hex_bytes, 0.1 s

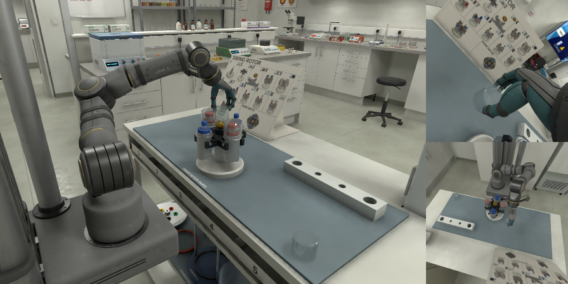R 33 311 962, 0 100 0, 81 0 59, 43, tips 13 9 105, 18 66 105, 3 65 105. Base. Camera 462, 0 42 91, 100 -1 0

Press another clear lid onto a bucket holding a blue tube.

73F7A77377FE800763A56800800800800800800800800800800800800
